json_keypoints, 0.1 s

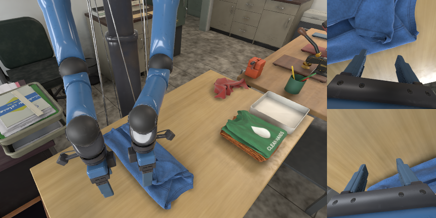R 622 -53 82, 10 8 -99, -98 -15 -11, 68. L 604 65 81, 12 -5 -99, 98 16 11, 68. Base. Camera 934 79 650, -74 11 -66, 14 99 0
{"right": {"points": [609.4, -62.8, 201.1, 664.6, -46.3, 87.1, 578.5, -59.2, 77.2]}, "left": {"points": [589.8, 71.4, 200.5, 647.1, 72.4, 86.2, 560.6, 57.8, 76.7]}, "base": [0.0, 0.0, 0.000]}

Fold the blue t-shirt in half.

{"right": {"points": [611.4, -64.0, 199.9, 666.3, -47.4, 85.8, 580.2, -60.3, 76.1]}, "left": {"points": [591.7, 70.0, 199.2, 648.7, 71.1, 84.8, 562.2, 56.6, 75.6]}, "base": [12.9, -22.0, 0.088]}
